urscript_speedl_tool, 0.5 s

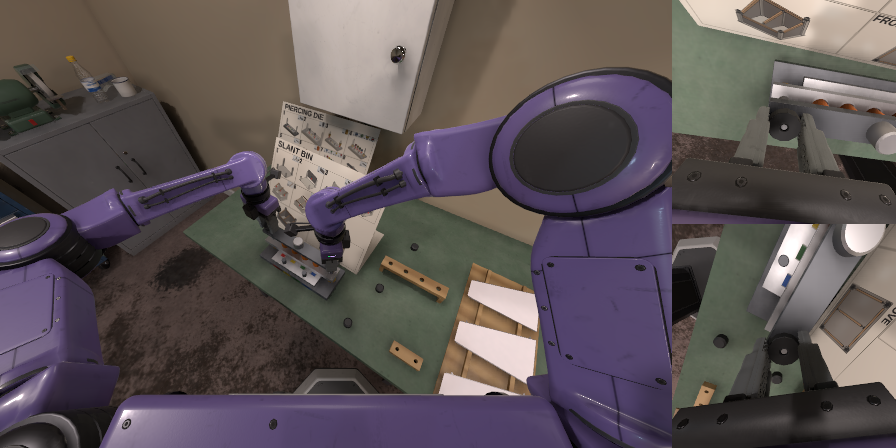R -14 539 297, 0 100 0, -11 0 99, 32. L -202 540 418, 0 100 -1, 83 0 -56, 33. Base. Head 0 52. Camera 672, 0 79 62, 100 0 0

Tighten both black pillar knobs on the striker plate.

speedl(in_tool([0.000, 0.000, 0.000, 0.00, 0.00, 0.63]), a=5) # right
rq_move(253) # right
speedl(in_tool([-0.001, -0.001, 0.000, -0.01, 0.01, 0.62]), a=5) # left
rq_move(193) # left
set_base([0.000, 0.000, 0.000])
set_head([0.00, 0.00])
